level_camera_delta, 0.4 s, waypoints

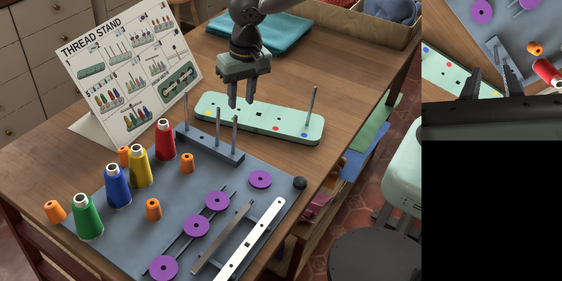R 77 560 737, 0 100 0, -91 0 -41, 34. Base. Camera 762, 1 68 73, 100 -1 0

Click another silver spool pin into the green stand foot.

R492514496500501500500
